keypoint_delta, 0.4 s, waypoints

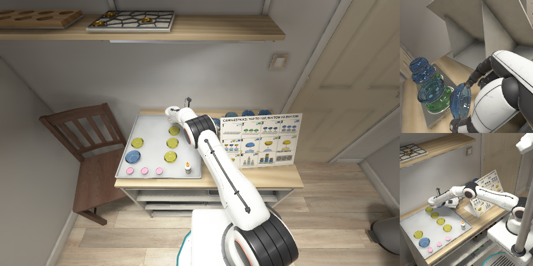R 109 771 714, 65 54 53, 64 -1 -77, 54, tips 20 15 176, 21 116 178, 9 64 89, -14 61 79, -31 59 72. Base. Head 0 50. Camera 828, 0 77 64, 100 0 0

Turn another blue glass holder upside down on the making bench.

R503507502508502488489502511t501513499i501488499m500500500r500500500l501500501 B500500500
